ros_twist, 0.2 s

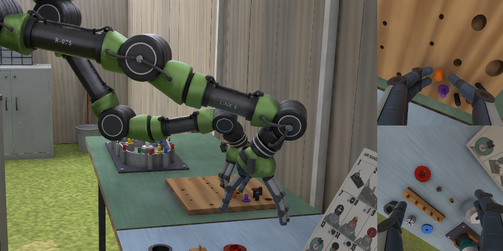R 707 -237 133, 0 -1 -100, 94 -34 0, 126, tips 0 -75 146, 12 74 147, -12 74 147. L 661 185 48, -8 -4 -100, 78 62 -9, 30, tips 0 24 145, 12 -23 146, -12 -23 146. Base. Camera 668 -1392 567, -10 97 -20, 99 11 3

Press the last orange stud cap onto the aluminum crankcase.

right_twist: {linear: {x: 0.000, y: 0.000, z: 0.000}, angular: {x: 0.00, y: 0.00, z: 0.00}}
right_gripper: {position: 0.126}
right_thumb: {thumb_x: 0.000, thumb_y: 0.000, thumb_z: 0.000}
right_index: {index_x: 0.000, index_y: 0.000, index_z: 0.000}
right_middle: {middle_x: 0.000, middle_y: 0.000, middle_z: 0.000}
left_twist: {linear: {x: -0.001, y: -0.001, z: -0.006}, angular: {x: 0.00, y: 0.00, z: 0.00}}
left_gripper: {position: 0.030}
left_thumb: {thumb_x: 0.000, thumb_y: 0.000, thumb_z: 0.000}
left_index: {index_x: 0.000, index_y: 0.000, index_z: 0.000}
left_middle: {middle_x: 0.000, middle_y: 0.000, middle_z: 0.000}
cmd_vel: {linear: {x: 0.000, y: 0.000}, angular: {z: 0.00}}
